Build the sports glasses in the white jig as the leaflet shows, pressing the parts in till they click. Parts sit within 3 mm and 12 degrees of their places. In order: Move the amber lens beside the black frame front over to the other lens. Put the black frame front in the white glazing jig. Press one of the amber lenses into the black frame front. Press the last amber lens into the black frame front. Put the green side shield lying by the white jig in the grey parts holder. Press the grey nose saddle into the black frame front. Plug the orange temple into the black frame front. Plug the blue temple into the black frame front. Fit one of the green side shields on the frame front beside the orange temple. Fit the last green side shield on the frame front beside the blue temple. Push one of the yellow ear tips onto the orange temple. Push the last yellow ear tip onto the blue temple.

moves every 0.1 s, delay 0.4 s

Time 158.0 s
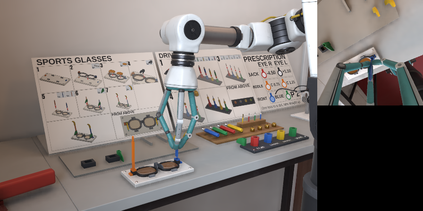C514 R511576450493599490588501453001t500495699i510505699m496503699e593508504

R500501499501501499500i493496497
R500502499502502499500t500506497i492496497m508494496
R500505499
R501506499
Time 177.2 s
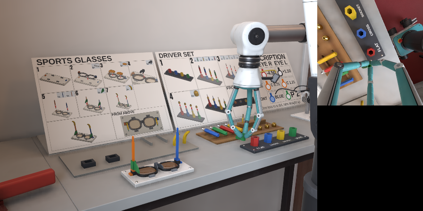C514 R564580486500600500457500410006t500491699i507504699m491506699e650501508

R493495494500489500500
R486492490499477500500t500504499i497498499m505494497
R479489485499466499500
R476489484499461499500
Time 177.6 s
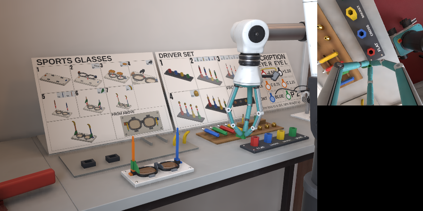C514 R564579486500600500457500410006t500491699i507504699m491505700e650501508

R475488483499459499500
R475488483499459500500
R475488483499459500500
R475488483499459500500i498499500e470493507
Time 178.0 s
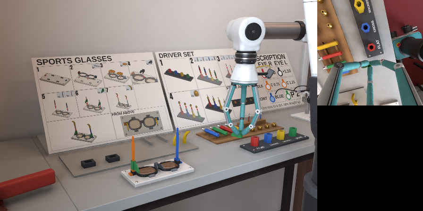C514 R560577484500600500479500402006t500490699i507504699m491505699e646501509

R475488483499458500500e469490507
R475488483499458501500e469491505
R474488483499458501500
R475489483499458501500
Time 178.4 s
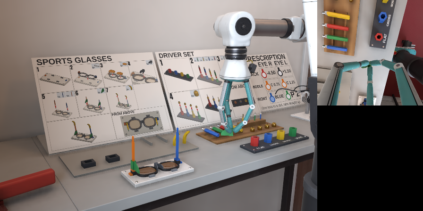C514 R552574479501600499524498403006t500490699i507504699m491505699e635501512

R475489483499458501500
R475488483499459501500
R475488483499459501500
R475488483499459501500
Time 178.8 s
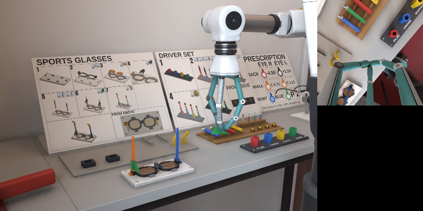C514 R544570474501600498564498423006t500490699i507504700m491505699e624498513

R475488483498458501500
R475488482498458501500
R475488483498458501500
R475489482499458501500
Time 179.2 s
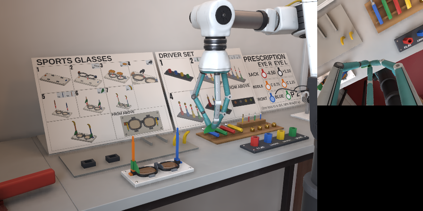C514 R537567469501600497591498459006t500490699i507504700m491505699e614496514

R475489483499458501500
R474488483499458502500
R475488483498459502500
R475488483498459502500
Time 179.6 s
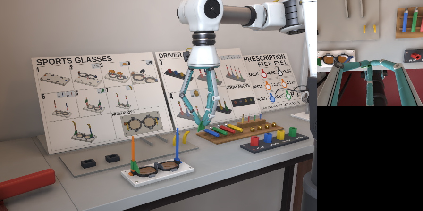C514 R529563463502600496600498504006t500490699i507504700m491505699e604494513

R475488483498459502500
R475489483498459502500
R477493484498463502500
R481498487499469501500
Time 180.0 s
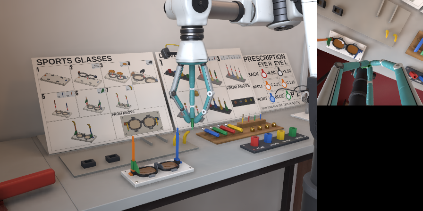C514 R521560458502600496588500547006t500490699i507504700m491505699e594491511

R487501490499480501500
hold
hold
hold
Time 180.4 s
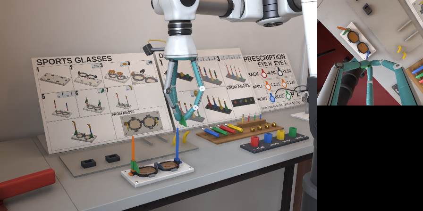C514 R514557453503600495560503580006t500490699i507504700m491505699e585488509

hold
hold
hold
hold
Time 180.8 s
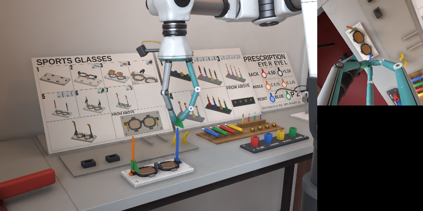C514 R511558452503600494549504587006t500490699i507504700m491505699e581488507

hold
R501500499
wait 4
R500500498502497501500
R501501497503496502500i498498499m505495498
R501504497503496502500
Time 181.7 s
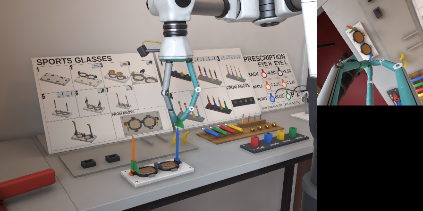C514 R511558452503600494549504587006t500490699i507504700m491505699e582488507

R500507498
R500510498501499501500
R500511499
R500512498
R500512499
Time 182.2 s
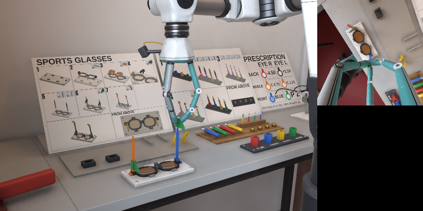C514 R512559452501600497546502589006t500490699i507504699m491505699e582487507

R499514499
R499517499
R500522499
R500526498
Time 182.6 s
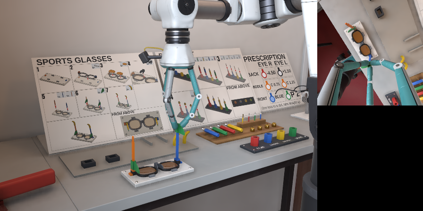C514 R512563452501600497546502589006t500490699i507504699m491505699e582489507

R500528499
R500528499
R500526499
R500523498
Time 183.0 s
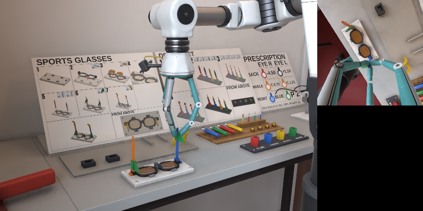C514 R512568452501600497546502589006t500490699i507504699m491505699e582492506

R500515499
hold
hold
hold
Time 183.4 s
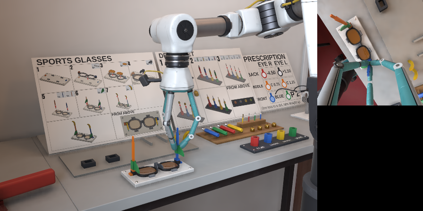C514 R512577452501600497546502589006t500490699i507503699m491505699e583496505

hold
Rt500504499i499499499m504496498
Rt500501500m501499500
Rt500499500i501500500m499500500
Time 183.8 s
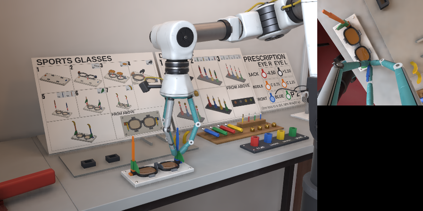C514 R512580452501600497546502589006t500490699i507503699m491505699e583498505

Rt500499500i501501500m499501500
Rt500498500i502501501m498501500
Rt500497500i503502500m498501500
Rt500495500i506504500m495502500
Rm497502500
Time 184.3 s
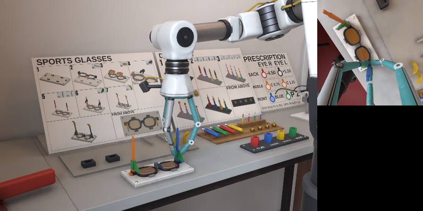C514 R512580452501600497546502589008t500489700i508504699m490506700e583498505

Ri504503500
hold
R499498498
R499489498
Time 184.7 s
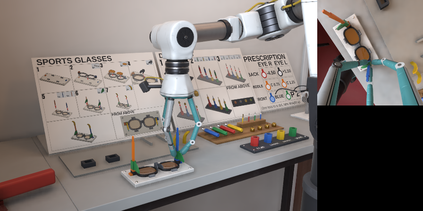C514 R512580452501600497546502589017t500485700i512507699m486507700e583498505

R500477498
R500462499
R500452499
R500452499
R500459499
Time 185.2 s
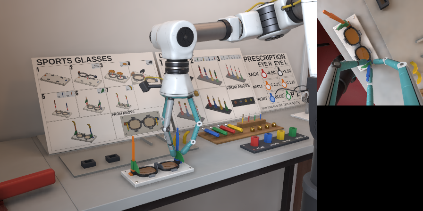C514 R512580452501600497546502589021t500483700i515509699m486508700e583498505

R500473499
hold
hold
hold
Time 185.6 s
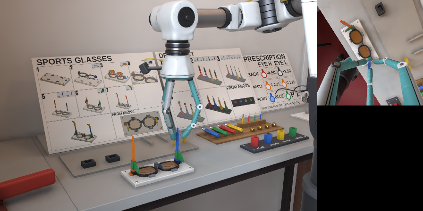C514 R511567452500600497546502589021t500483700i515509699m486508700e582491507

hold
R502493508504500502500
R504487520508500504500
R506486536513501507500
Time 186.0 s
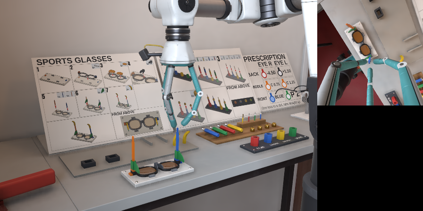C514 R512560452500600497546502589021t500483700i515509699m486508700e582488507

R508491548517501509500
R509504554519502510500
R509516553520502511500
R508533542520502511500
